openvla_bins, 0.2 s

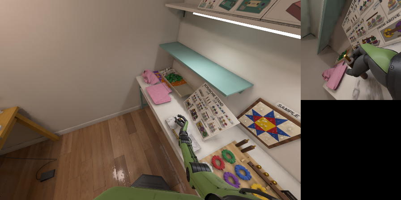R 232 147 856, -51 -58 64, 86 -37 35, 18, tips 15 30 125, 24 63 126, 6 63 125, -10 40 66. Base. Head 5 48. Camera 1596, 0 -67 -74

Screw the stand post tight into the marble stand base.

127 126 130 128 128 128 49 128 128 128 128 128 128 128 128 128 128 128 128 128 128 128 128 128
